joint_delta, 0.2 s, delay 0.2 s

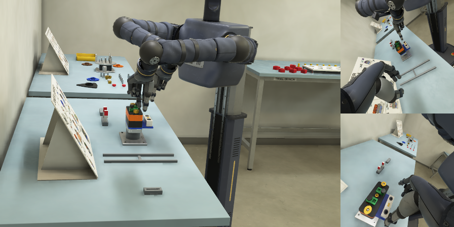R joints 98 -9 -101 95 110 -115 -136, 363 20 1042, 24 -12 -96, -43 -90 0, 71, tips 15 -12 123, 15 104 124, 6 43 78, -10 40 66, -22 39 59. L joints 101 42 -106 56 138 -92 -98, 582 291 1088, 0 0 -100, 34 94 0, 26, tips 14 -26 124, 24 -67 125, 6 -67 125, -10 -40 66, -22 -39 60. Torso joints 751. Base. Camera 1465 1550 1490, -60 -76 -27, -79 60 8

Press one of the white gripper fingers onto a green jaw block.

R492592487527536547572481t500515501i500487501m500500496r500500500l500500500 L500499500500500501501501t500500500i500500500m500500500r500500500l500500500 B500500500
